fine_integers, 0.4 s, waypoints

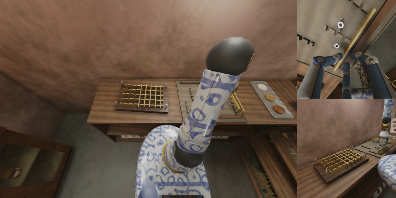R 343 -245 74, 0 0 -100, -100 0 0, 21, tips 0 -18 146, 15 9 146, -16 10 147. Base. Head 0 57. Camera 10 151 728, 54 0 -84, 0 -100 0
34292,-24534,7370,22216,-22208,-32,2064,0,-1836,14628,1541,867,14616,-1630,960,14672,0,0,0,16,9994

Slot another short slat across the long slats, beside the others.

34419,-24584,4344,22221,-22200,-22,2067,0,-1867,14634,1496,830,14584,-1619,984,14601,3,11,0,29,9988
